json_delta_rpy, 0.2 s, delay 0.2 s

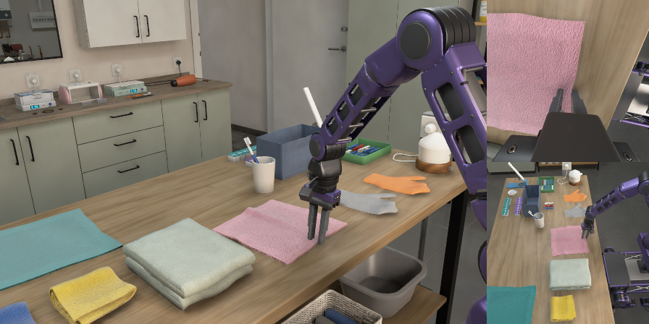R 484 -99 14, 10 0 -99, -99 -9 -10, 18. Camera -108 663 554, 70 -63 -33, -68 -74 -4

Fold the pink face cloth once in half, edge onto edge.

{"arm": {"position": {"x": -0.6, "y": 0.0, "z": 2.1}, "rotation": {"roll": -0.2, "pitch": -0.2, "yaw": 0.0}, "grip": 0.07}}
